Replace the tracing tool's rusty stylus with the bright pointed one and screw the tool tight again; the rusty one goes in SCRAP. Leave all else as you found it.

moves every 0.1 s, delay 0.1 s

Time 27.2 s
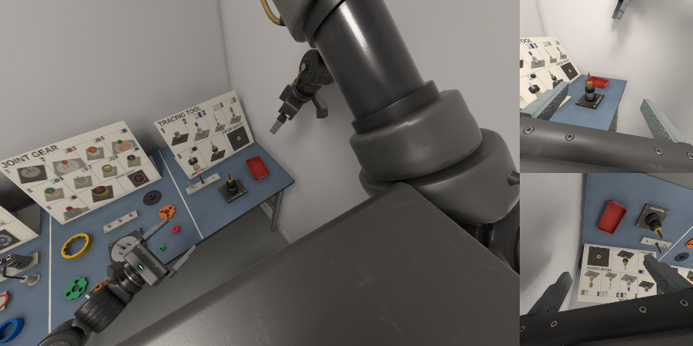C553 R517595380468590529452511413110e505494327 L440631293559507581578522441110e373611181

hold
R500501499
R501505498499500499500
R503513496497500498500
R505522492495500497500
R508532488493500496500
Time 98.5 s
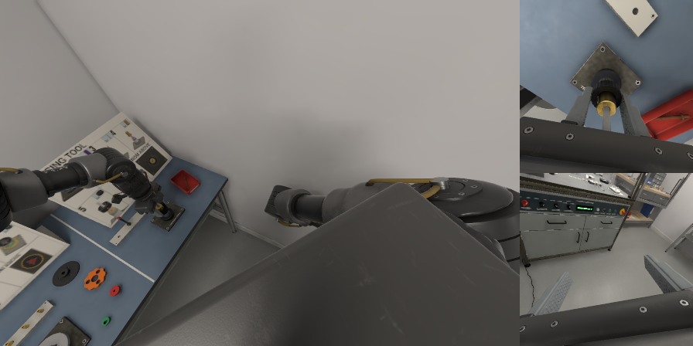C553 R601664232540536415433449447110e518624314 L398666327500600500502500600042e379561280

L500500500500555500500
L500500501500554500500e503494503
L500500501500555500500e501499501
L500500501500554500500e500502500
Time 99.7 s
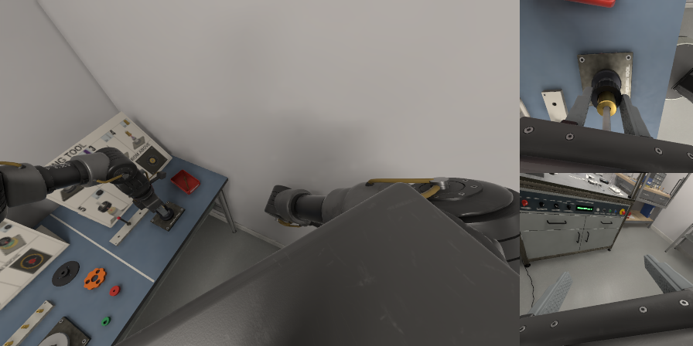C553 R601664232540536415433449447110e518624314 L398666327500600500569500428042e381558282

L501500501500554500500e500500499
L501500501500555499500
L501500500500551499500
L501500500500534500500
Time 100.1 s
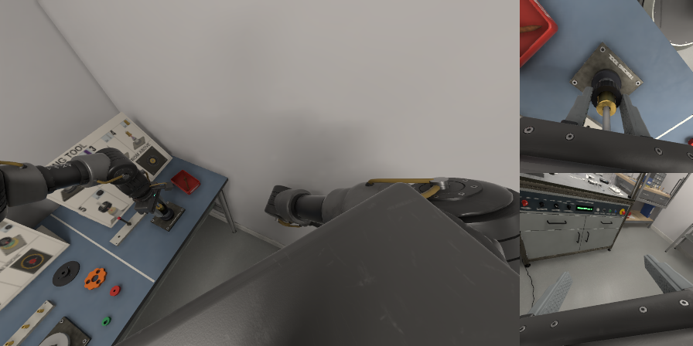C553 R601664232540536415433449447110e518624314 L398666327500600500499500400042e382557283

hold
hold
hold
L501500500500500500512
hold
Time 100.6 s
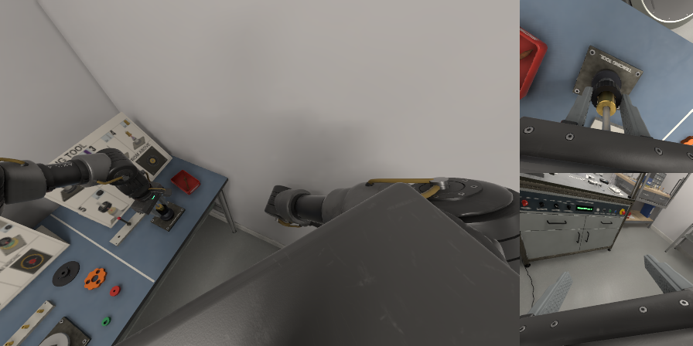C553 R601664232540536415433449447110e519624314 L398666327500600500478500402042e383555283

hold
L500500500
L499500500500487500500
L499500500500465500500
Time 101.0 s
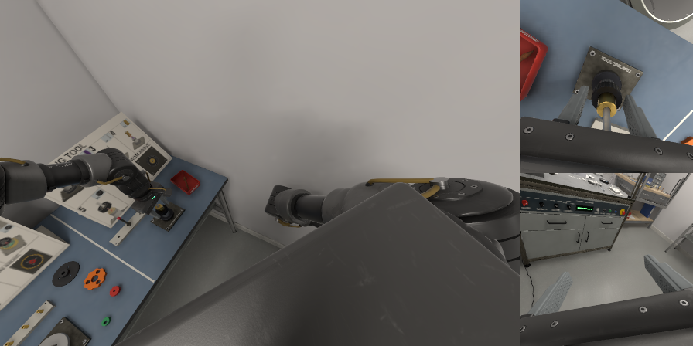C553 R601664232540536415433448447110e518624313 L398666327500600500478500402054e383555283

L499500500500448500500
L500500499500443500500
L500500500500442500500
L500500500500442500500
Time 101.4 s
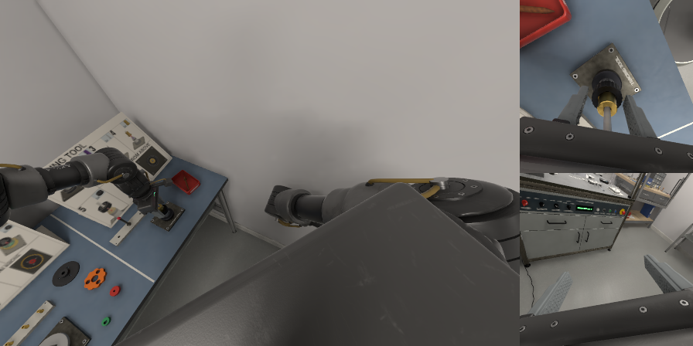C553 R601664232540536415433449447110e518624314 L398666327500600500540500408054e381560281

L500500500500442500500
L500500500500442500500
L500500499500441500500
L500500499500442500500
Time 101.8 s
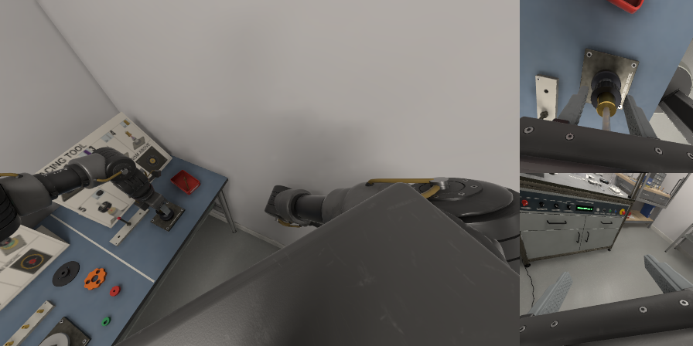C553 R601664232540536415433448447110e518624314 L398666327500600500595500468054e379566279

L500500500500443500500
L501500500500442500500
L500500500500442501500
L500500500500441500500e500508498
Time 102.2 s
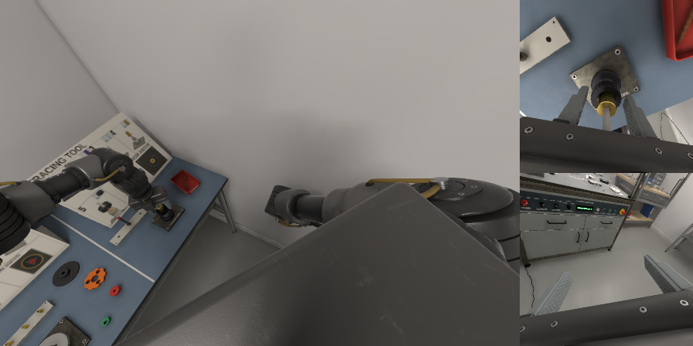C553 R601664232540536415433449447110e518624314 L398666327500600500587499548054e378572276

L500500500500441500500e500503499
L500499500500442500500e500501500
L500499500500442500500e500501500
L500500500500441500500e501499502
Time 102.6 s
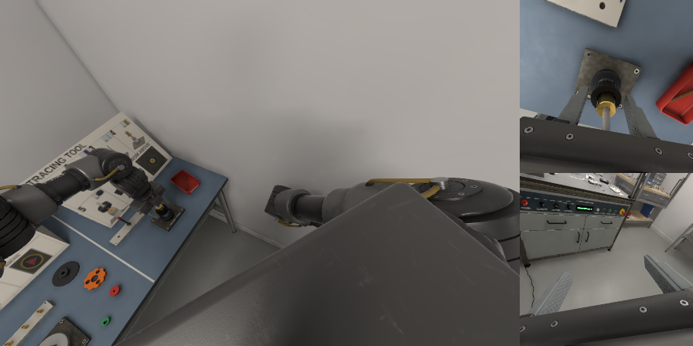C553 R601664232540536415433449447110e518624314 L398666327500600500522500597054e378574275

L500500500500442500500
L501500500500442500500e501499501
L500500499500442500500e500498501
L500499500500443500500e500498501
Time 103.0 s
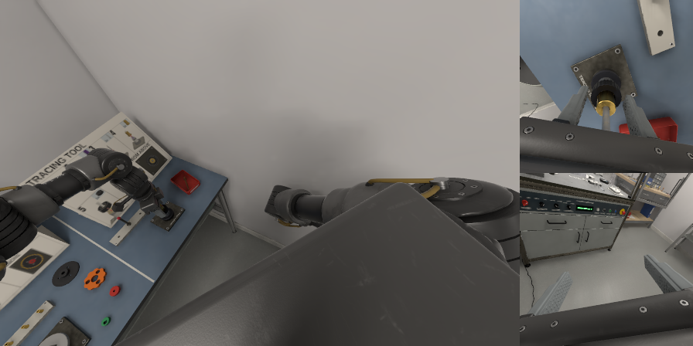C553 R601664232540536415433449447110e518624314 L398666327500600500442500581054e378574275

L500500500500455499500
L500500500500477500500
L500500500500493500500
hold
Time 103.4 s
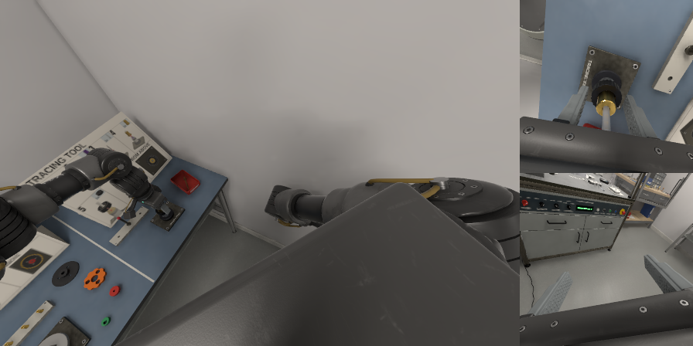C553 R601664232540536415433448447110e518624314 L398666327500600500405500533054e378574275

L500500500500500500476
hold
hold
hold
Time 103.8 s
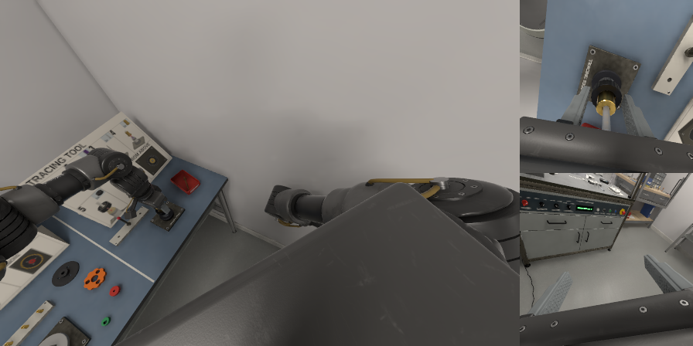C553 R601664232540536415433448447110e518624314 L398666327500600500405500532043e378574275

hold
hold
L500500500500513500500
L500500500500535500500
L500500500500552500500
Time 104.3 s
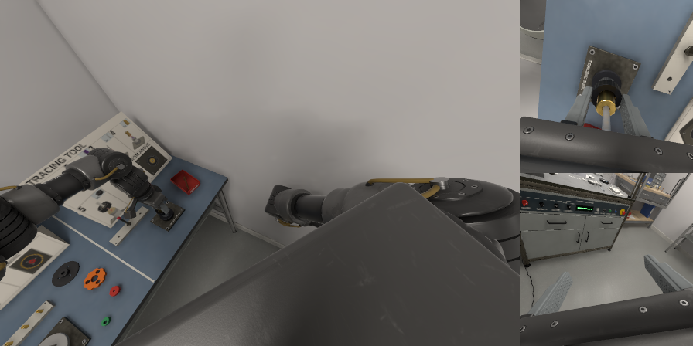C553 R601664232540536415433448447110e518624314 L398666327500600500407500538043e378574275

L500500500500557500500e500485505
L500500500500558500500
L500500500500558500500
L500500500500558500500
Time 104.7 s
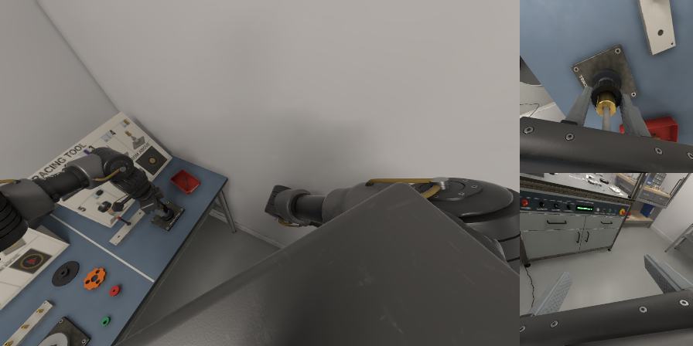C553 R601664232540536415433448447110e518624314 L398665327500600500451500587043e378569277

L500500500500559500500
L500500500500558500500e504484507
L500500501500558501500
L500500501500558501500
